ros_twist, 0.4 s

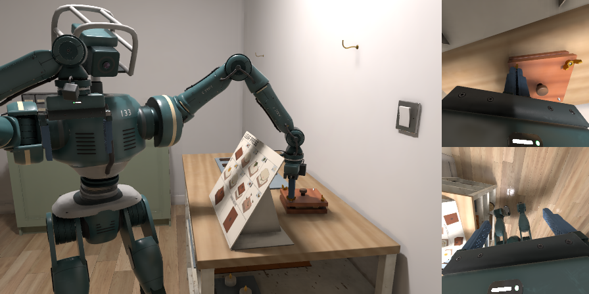R 397 -125 334, 0 0 -100, 0 -100 0, 110. L 323 575 69, 0 0 -100, -63 77 0, 2. Base. Camera 1178 -250 516, -83 51 -23, 53 85 0

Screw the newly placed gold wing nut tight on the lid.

right_twist: {linear: {x: 0.000, y: 0.000, z: 0.000}, angular: {x: 0.00, y: 0.00, z: 0.00}}
right_gripper: {position: 0.110}
left_twist: {linear: {x: 0.001, y: 0.000, z: -0.007}, angular: {x: 0.00, y: 0.00, z: -1.09}}
left_gripper: {position: 0.000}
cmd_vel: {linear: {x: 0.000, y: 0.000}, angular: {z: 0.000}}
